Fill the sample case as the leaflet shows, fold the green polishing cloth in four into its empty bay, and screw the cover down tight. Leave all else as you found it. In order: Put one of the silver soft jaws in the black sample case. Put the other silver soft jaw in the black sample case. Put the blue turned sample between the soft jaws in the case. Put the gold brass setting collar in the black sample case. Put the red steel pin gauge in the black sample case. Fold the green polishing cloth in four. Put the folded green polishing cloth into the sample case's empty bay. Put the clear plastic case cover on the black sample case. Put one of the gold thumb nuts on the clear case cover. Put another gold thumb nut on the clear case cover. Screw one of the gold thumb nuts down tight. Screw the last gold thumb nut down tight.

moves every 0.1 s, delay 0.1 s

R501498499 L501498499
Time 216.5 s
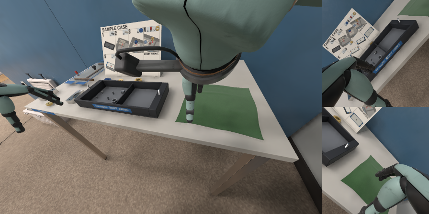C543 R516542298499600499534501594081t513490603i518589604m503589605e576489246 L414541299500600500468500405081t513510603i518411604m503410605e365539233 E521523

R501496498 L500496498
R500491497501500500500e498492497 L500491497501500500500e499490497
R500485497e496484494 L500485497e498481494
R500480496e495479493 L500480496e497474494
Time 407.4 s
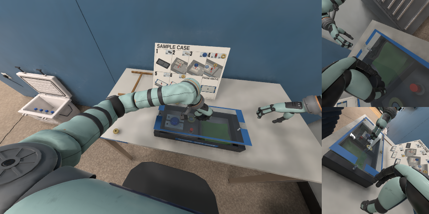C554 R616605313500600499413500549043t513512605i518567605m503567605e630576233 L545610317499599514401497511015t513475604i517447605m504447605e453585315 E514549

L498501498
L498499499
hold
hold
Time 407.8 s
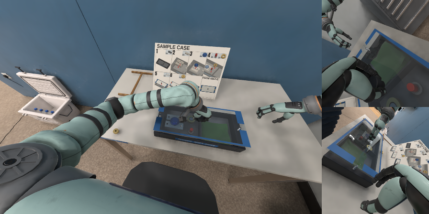C554 R616605313500600499413500549043t513512605i518567605m503567605e630576233 L544612316500599514401498512015t513475604i517447605m504447605e452587315 E514549

L499497499
hold
L499498499
L499500499
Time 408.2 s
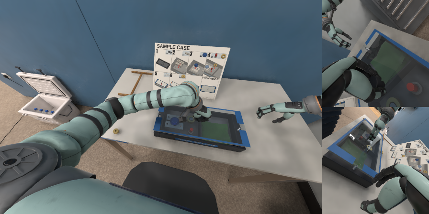C554 R616605313500600499413500549043t513512605i518567605m503567605e630576233 L544612316500599514401498512015t513475604i517447605m504447605e452587315 E514549

L498500499
L498500499
L499500498
L500501498
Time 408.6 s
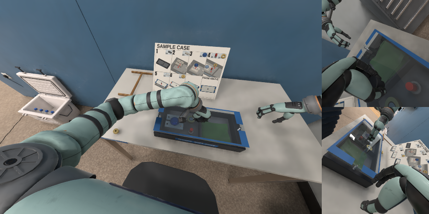C554 R616605313500600499413500549043t513512605i518567605m503567605e630576233 L544613317500599514401498512015t513475604i517448605m504447605e452587314 E514549

L499502499
L498502499
hold
hold
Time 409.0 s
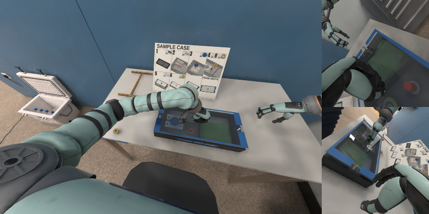C554 R616605313500600499413500549043t513512605i518567605m503567605e630576233 L544616316500599514401498512015t513475604i517448605m504447605e451589313 E514549

hold
L499500499
L500502499
L500502499
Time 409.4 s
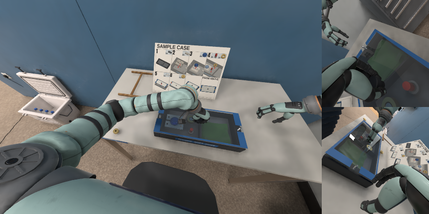C554 R616605313500600499413500549043t513512605i518567605m503567605e630576233 L544617316500599514401498512014t513475604i517448605m504447605e451589313 E514549

L499501500
L499500500
L499500499
hold
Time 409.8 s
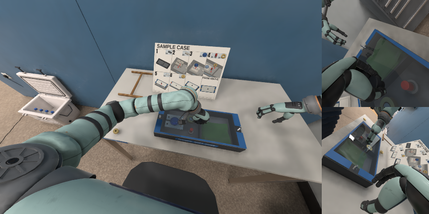C554 R616605313500600499413500549043t513512605i518567605m503567605e630576233 L545619317500599514401498512014t513475604i517448605m504447605e451590313 E514549

hold
L498499499t501488496i500509497m500504498
Lt500496499i500503499m500501499
Lt500501500i500499500m500499500
Lt500501500i500499500m500499500
L499499500t500502500i500498500m500498500
L499499500t500502500i500498500m500498500
Lt500502500i500497500m500498500
hold
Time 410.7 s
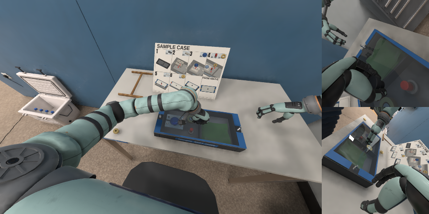C554 R616605314500600499413500549043t513512605i518567605m503567605e630576233 L545619317500599514401498512020t513478604i518445605m504444605e452590313 E514549

Lt500502500i499496500m500498500
L499498499t500506500i499490500m500494500
L499497499t500503500i500492501m500496500
L499497499t500507500i501491500m500492500
L499497499t500509500i501493500m500491500
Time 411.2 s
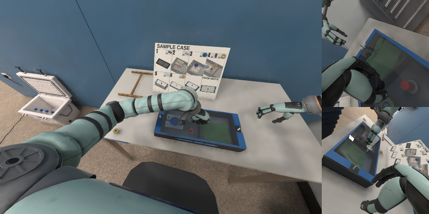C554 R616605314500600499413500549043t513512605i518567605m503567605e630576233 L545619317500599514401498512031t513482604i517437605m504440605e452590313 E514549

L499496499
Le502502498
hold
hold
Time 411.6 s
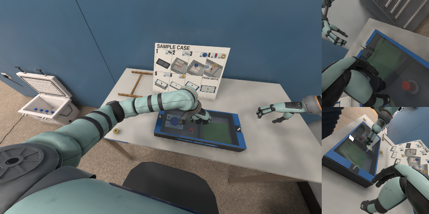C554 R616605314500600499413500549043t513512605i518567605m503567605e630576233 L545618317500599514401498512046t513490604i518431605m504431605e452590312 E514549

hold
R492498504 L499489500499500500500
R484498509500499500500 L499479501497500500500
R480498512 L496473501495500499500
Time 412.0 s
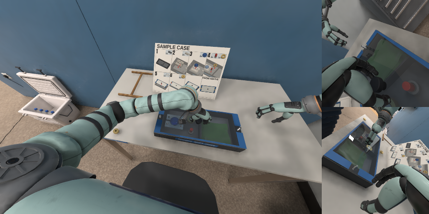C553 R615605314500600499413500549043t513512605i518567605m503567605e630576234 L545616317500599514401498512047t513491604i518431605m504431605e452589313 E514549

R477498514500499500500t500499500i500501500 L491471500494500499500
R473497517500498500500 L480477499495500500500
R469497520 L468485498497500500500
R467497522501498499500 L458493497498499500500
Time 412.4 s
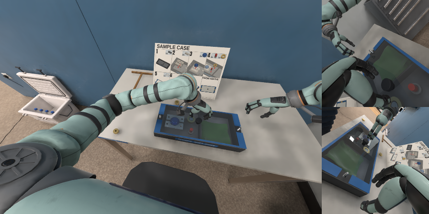C554 R605605321500600499412501547044t513511605i518568605m503567605e627578241 L540605317501600507401500512047t513491604i518431605m504431605e448583317 E514549

R464497524501498499500m500501500 L453497497498499500500e458504495
R462497525500498500500 L452499498498500500500
R462497524500498500500 L453500499498499501500
R463498522501498500500e479505529 L453499499498499501500
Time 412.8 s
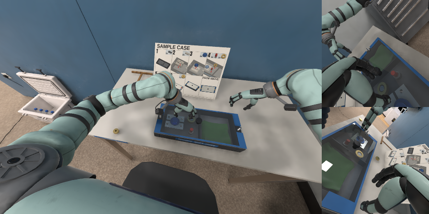C554 R590605332501600498410501544044t513511605i518568605m503568605e622579254 L521604316501600504401501511047t513491604i518431605m504431605e430584315 E514549

R463499520501498500500t500499500e478506528 L451498498498499501500
R462499518 L452500497498499501500
R460501517501499500500 L453503497498500501500
R460502516 L453504497499502501500e459495473
